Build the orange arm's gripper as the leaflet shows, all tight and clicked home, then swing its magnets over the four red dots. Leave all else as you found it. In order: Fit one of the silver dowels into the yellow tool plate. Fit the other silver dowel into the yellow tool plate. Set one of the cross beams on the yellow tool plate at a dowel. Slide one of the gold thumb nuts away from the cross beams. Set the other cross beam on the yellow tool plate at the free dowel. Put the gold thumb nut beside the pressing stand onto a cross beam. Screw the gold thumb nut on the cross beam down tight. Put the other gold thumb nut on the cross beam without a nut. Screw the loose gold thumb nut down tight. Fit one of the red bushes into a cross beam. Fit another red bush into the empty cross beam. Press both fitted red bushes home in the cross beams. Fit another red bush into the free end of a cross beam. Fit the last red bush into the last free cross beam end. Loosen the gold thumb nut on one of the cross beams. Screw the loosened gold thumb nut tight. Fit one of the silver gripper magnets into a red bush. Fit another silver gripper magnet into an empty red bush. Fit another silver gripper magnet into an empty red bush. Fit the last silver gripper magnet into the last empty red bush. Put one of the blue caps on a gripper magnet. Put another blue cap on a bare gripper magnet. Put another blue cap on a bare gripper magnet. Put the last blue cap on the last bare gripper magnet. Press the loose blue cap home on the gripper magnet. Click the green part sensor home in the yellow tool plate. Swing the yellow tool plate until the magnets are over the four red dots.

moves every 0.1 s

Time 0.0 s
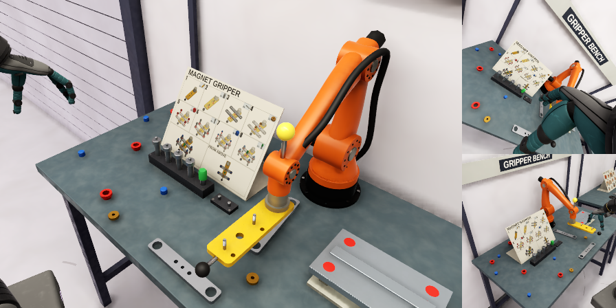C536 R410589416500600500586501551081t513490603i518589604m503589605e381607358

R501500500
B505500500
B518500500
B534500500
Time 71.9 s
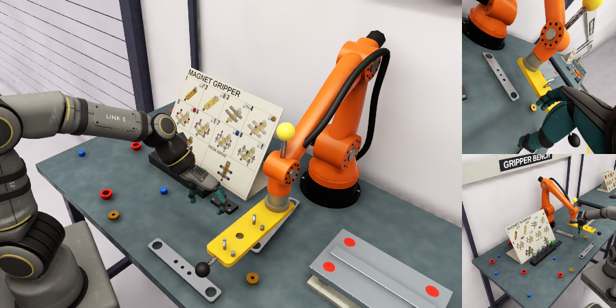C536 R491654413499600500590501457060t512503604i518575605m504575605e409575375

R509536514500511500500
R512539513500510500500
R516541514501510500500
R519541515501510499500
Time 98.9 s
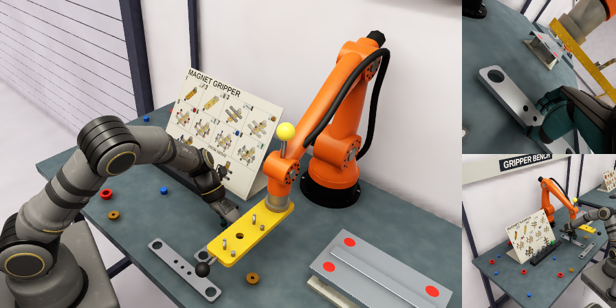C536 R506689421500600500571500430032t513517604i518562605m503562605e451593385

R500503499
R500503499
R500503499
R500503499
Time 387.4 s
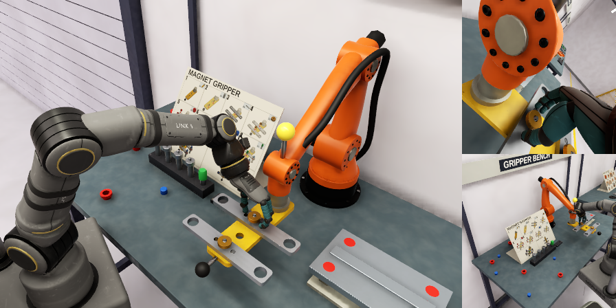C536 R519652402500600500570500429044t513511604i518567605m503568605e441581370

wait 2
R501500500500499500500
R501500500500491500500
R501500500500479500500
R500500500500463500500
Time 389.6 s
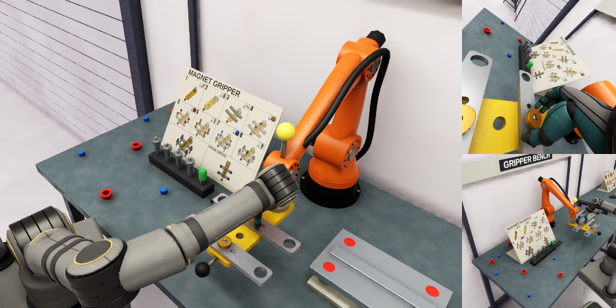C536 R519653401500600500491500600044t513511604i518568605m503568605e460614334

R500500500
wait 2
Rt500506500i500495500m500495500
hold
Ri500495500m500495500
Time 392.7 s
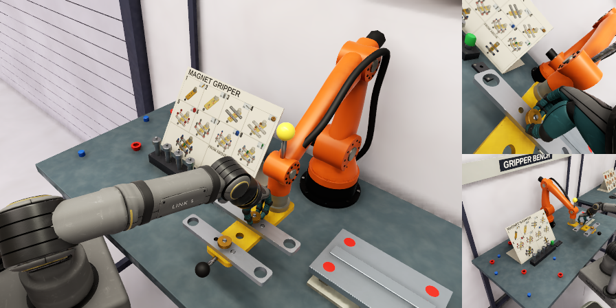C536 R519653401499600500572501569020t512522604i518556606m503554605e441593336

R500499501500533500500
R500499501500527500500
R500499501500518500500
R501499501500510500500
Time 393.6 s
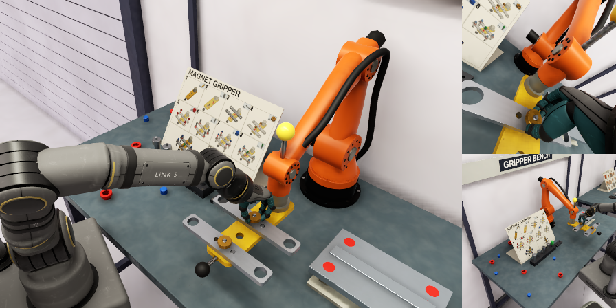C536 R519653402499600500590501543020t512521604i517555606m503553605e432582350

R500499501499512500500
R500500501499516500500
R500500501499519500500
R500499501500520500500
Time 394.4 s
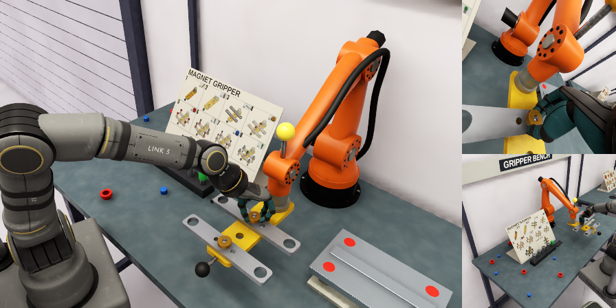C536 R519653402499600500599501512020t510522604i518555606m503554605e427577366

Rt509525491
hold
hold
R501499500500504500500
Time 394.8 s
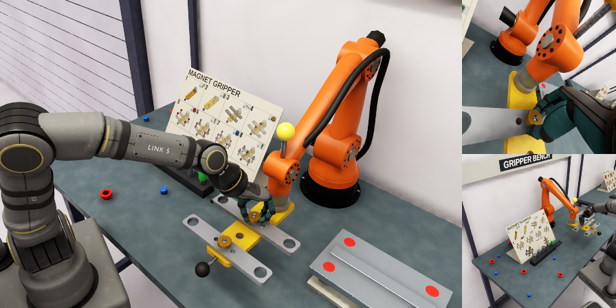C536 R519653402499600500599501510020t510521604i518555606m503554605e427577366

R501499500500508500500
R501500500500513500500t510526491
R501500500500517500500
R501499500500519500500
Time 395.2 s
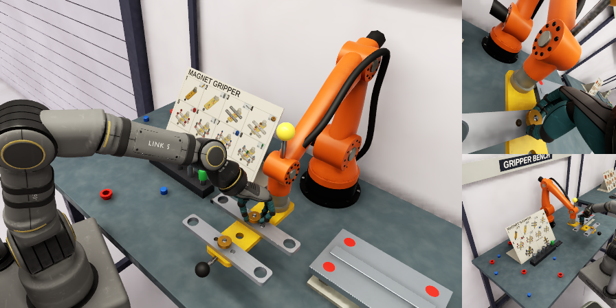C536 R519653402499600500600501501020t510521604i518555606m503554605e427576368

R501499500499520500500
R501499500499518500500
R501499501500514499500
R501499500500509499500t513526491m501493498
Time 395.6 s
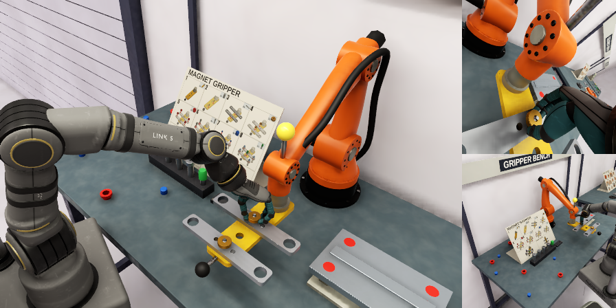C536 R519653402499600500598501479020t508521604i518554606m503554605e429577369

hold
hold
Rt515527490i499484494m500492497
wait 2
R501499501500504501500
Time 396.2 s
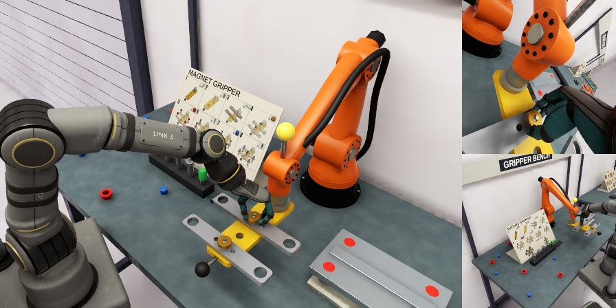C536 R519653402500600500597500476020t509521604i519554606m503554605e429577369

R501499501500508501500t516527490
R501499501500514500500
R500499501500518500500
R500499501500520500500
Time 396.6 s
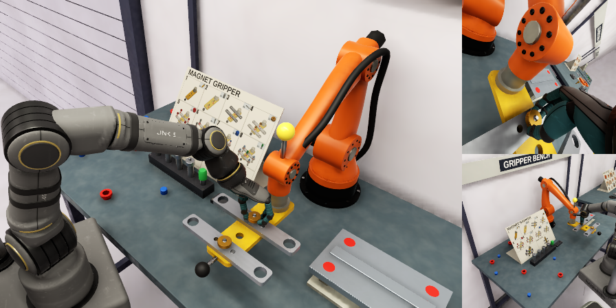C536 R519653402500600500595500468020t509521604i520554606m502554605e431577369

R500499500500520500500
R501499501500518500500
R501500499500515500500i497483493
Rt505524490
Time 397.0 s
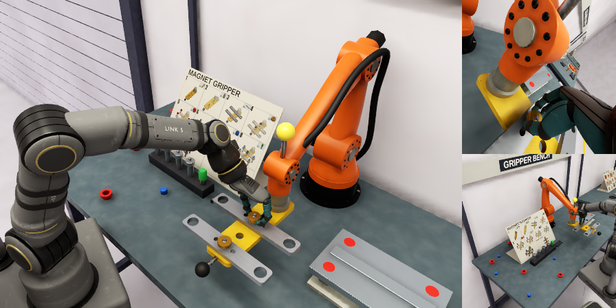C536 R520653402500600500585500447015t523527603i520553605m502555606e436579369

R499500498500505500500t498518493i497483493m502490495
Rt489514495i498487495m502491497
Rt490504499
hold
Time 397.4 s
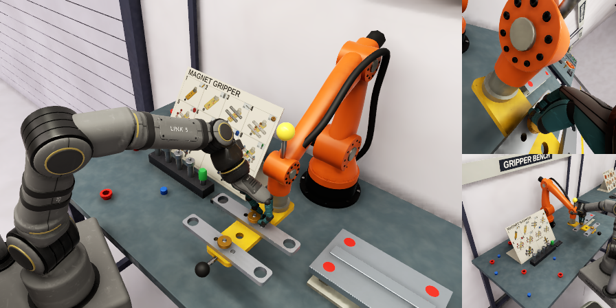C536 R521653403500600501583500444000t525541598i518549604m503553605e437579369

hold
Rt492499501i499492497m501495498
Rt491488504i500503500m500503499
Rt489474506i500515501m500511500
Rt491470506i500519501m500512500
Rt489467506i500518501m500513501
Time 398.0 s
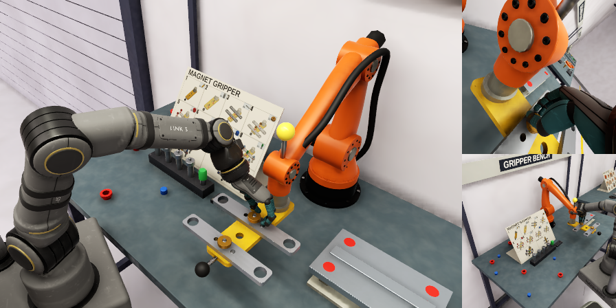C536 R521652402501600501582500443013t525536599i518561605m503561605e437579369

Rt487463504i500509500
Rt483460502i500502500m500504500
Rt481458500
Rt482473496
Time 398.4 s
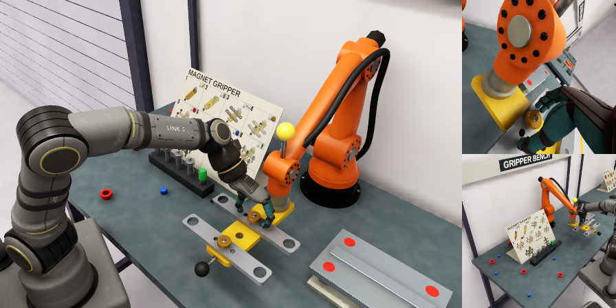C536 R519652402500600501582500443060t510496603i518569605m503569605e437579369

Rt497503500
Rt504514502
Rt507517503
hold
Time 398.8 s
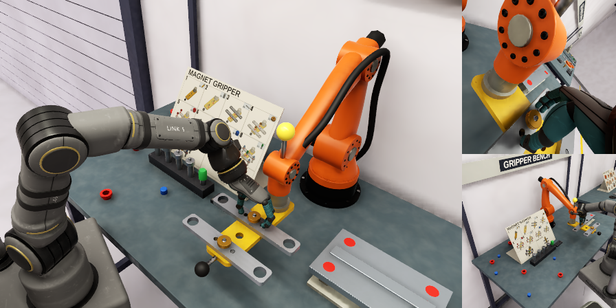C536 R519653402500600500582500443051t511505604i518569605m503569605e437579369

hold
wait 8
Rt500501500i500499500m500499500
Rt500507500i500495500m500498500
R501500500t500502500i500498500m500499500
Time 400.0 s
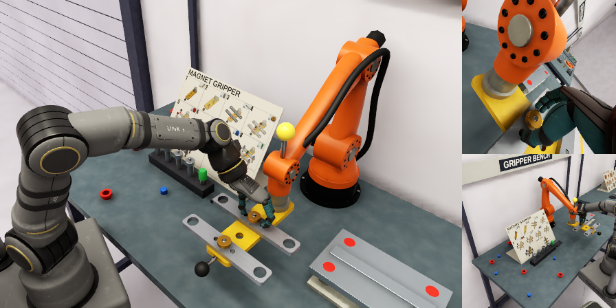C536 R519653402500600500582500443046t513510605i518568605m503569605e437579369

Rt500499500i500500501
R501499500500496500500t500498500i500502500
R501499500500488500500t500498500
R500500500500476500500
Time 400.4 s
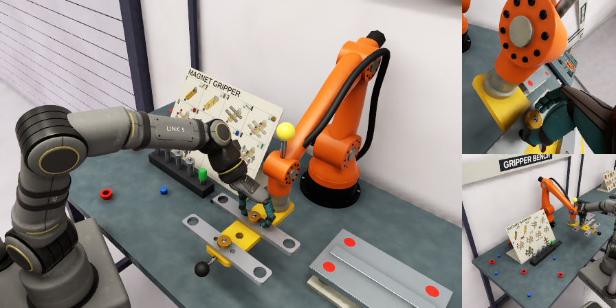C536 R519652402500600500584500445043t513511605i518567606m503568605e436579369

R500500500500464501500e474492503
R500501500500456501500
R500500500500451500500
R501500500500454499500
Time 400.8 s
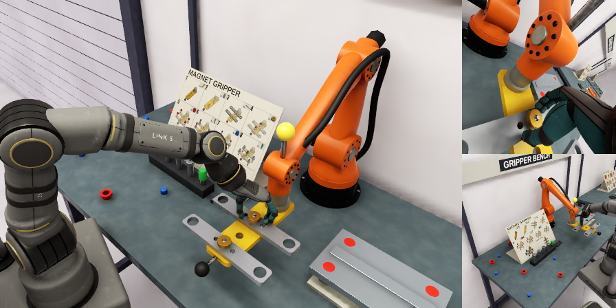C536 R519653402498600500598502482044t513511605i518568605m503568605e428577369

R502499499500462499500
R502499499501474499500
R502498499501485500500
R501499499
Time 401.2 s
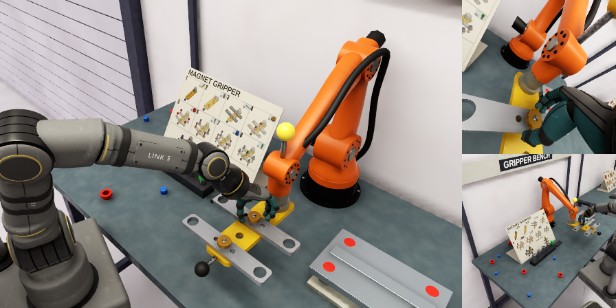C536 R519653402500600500597500525044t513511605i518568605m503568605e428577362

hold
hold
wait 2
Rt500503500i500497500m500497500
Rt500505500i500495500m500495500
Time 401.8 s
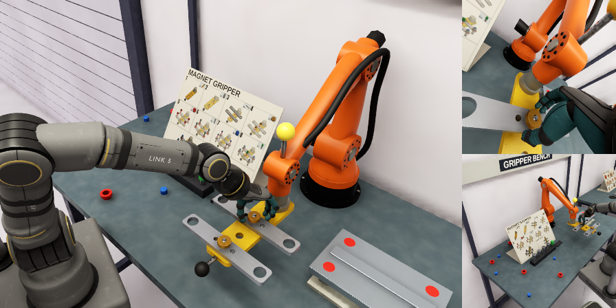C536 R519653402499600500596501527042t513512605i518566605m503567605e429578361

Rt500505500i500495500m500495500
Rt500505500i500495500m500495500
Rt500504500i500495500m500495500
Rt500504500i500495500m500495500
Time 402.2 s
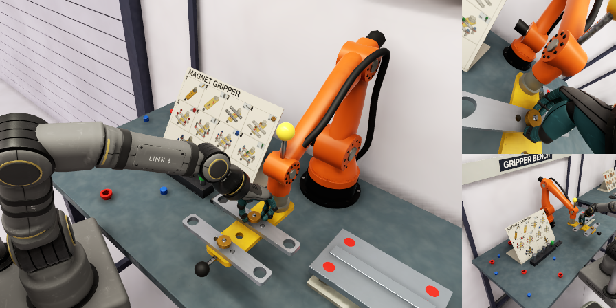C536 R519653402499600500596501527032t513517605i518561605m503561605e429578361

Rt500504500i500495500m500495500
Rt500505500i500495500m500495500
Rt500499500i500497500m500495500
Rt500499500i500500499m500495500
Rt500508498i500495498m500498499
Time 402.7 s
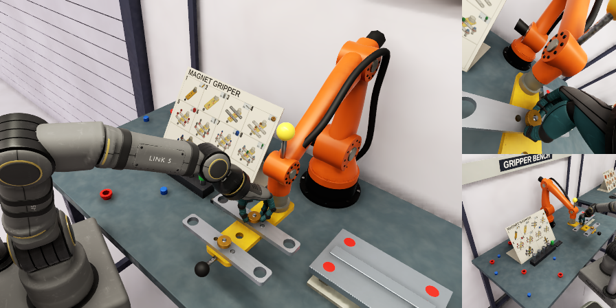C536 R519653402499600500596501527026t513517605i518557605m503554606e429578361

Rt502523494i499486496m500495498
Rt503530489i499482494m500493496
Rt503528490m500492496
Ri499482494m501491496
Rt502528489i499481493
Rt503531487i499479492m501489496
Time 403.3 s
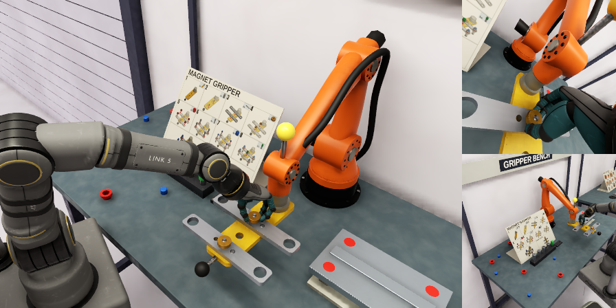C536 R519653402499600500596501527021t513521604i517556605m503555605e429578361

Rt503533485i500478491
Rt503536483i500476490m500488495
hold
Rm501487494
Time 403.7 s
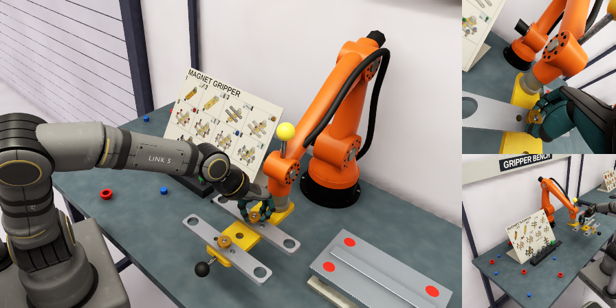C536 R519653402499600500596501527020t513522604i518555605m503555605e429578361

hold
hold
R501500499500503500500
R501500499500506500500
R501500499500510500500
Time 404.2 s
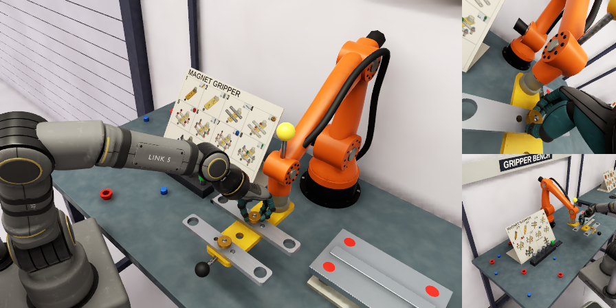C536 R519653402499600500597501525020t513522604i518555605m504555605e428577362

R501500499500513500500
R502500499500513500500
R502500499500511500500
R502500499500507500500
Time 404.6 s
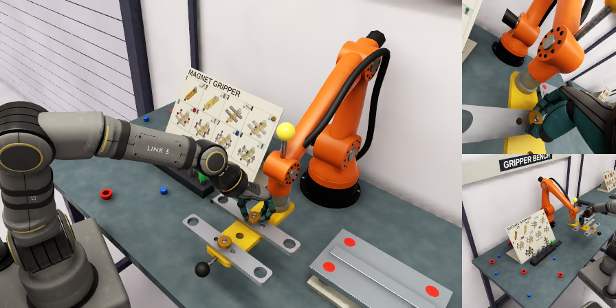C536 R519653402499600500599501513020t512522604i518555605m504555605e427576367

hold
hold
hold
R501500498499503500500
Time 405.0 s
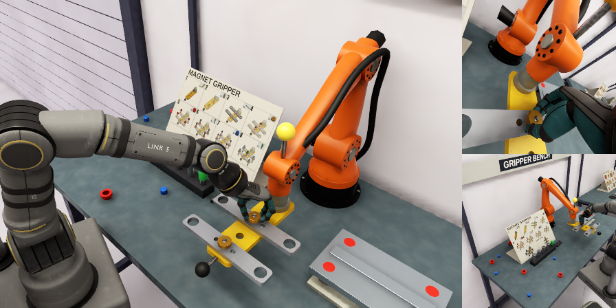C536 R519653402499600500600501508020t512521604i518554605m504555605e427576368

R501500498500506500500
R501500498500510500500
R501500498500513500500
R500499499500513500500
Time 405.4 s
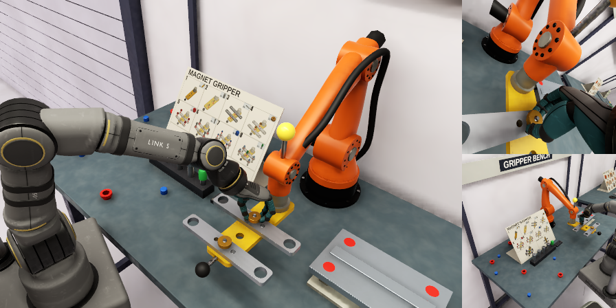C536 R519653402499600500600501499020t512522604i518554605m504555605e427576369

R500499499500511500500t506535483i499478491
R500499498499507500500
hold
hold
